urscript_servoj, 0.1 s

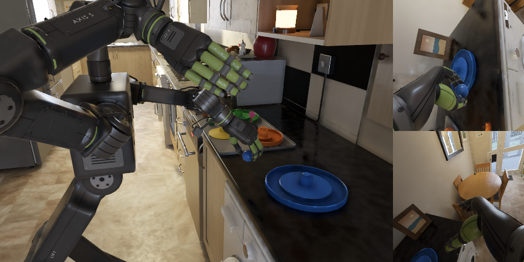R joints 44 129 15 132 98 -91 136, 293 -380 431, 79 6 -61, 8 -100 0, 96, tips 15 -12 123, 21 106 124, 4 106 125, -13 107 122, -28 104 102. L joints 77 6 -76 108 35 -93 32, 457 -91 106, 37 27 -89, -64 77 -4, 31, tips 16 -22 125, 24 -69 126, 6 -68 125, -10 -43 56, -22 -42 51. Torso joints 430. Base. Camera 124 -889 528, 19 91 -37, 98 -20 -1
servoj([0.7631, 2.2545, 0.2666, 2.3098, 1.7066, -1.5850, 2.3715]) # right
rq_move(0) # right
set_thumb([0.015, -0.012, 0.123]) # right
set_index([0.021, 0.106, 0.124]) # right
set_middle([0.004, 0.106, 0.125]) # right
set_ring([-0.013, 0.107, 0.122]) # right
set_little([-0.028, 0.104, 0.102]) # right
servoj([1.3429, 0.1053, -1.3272, 1.8765, 0.6169, -1.6203, 0.5586]) # left
rq_move(171) # left
set_thumb([0.016, -0.022, 0.125]) # left
set_index([0.024, -0.069, 0.126]) # left
set_middle([0.006, -0.068, 0.125]) # left
set_ring([-0.010, -0.043, 0.056]) # left
set_little([-0.022, -0.042, 0.051]) # left
set_torso([0.430])
set_base([0.000, 0.000, 0.0000])

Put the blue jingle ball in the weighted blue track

servoj([0.7594, 2.2575, 0.2692, 2.3099, 1.7076, -1.5839, 2.3738]) # right
servoj([1.3420, 0.1079, -1.3262, 1.8779, 0.6171, -1.6190, 0.5582]) # left
rq_move(210) # left
set_thumb([0.018, -0.037, 0.122]) # left
set_index([0.023, -0.060, 0.124]) # left
set_middle([0.006, -0.062, 0.123]) # left
set_base([-0.001, -0.007, -0.0037])
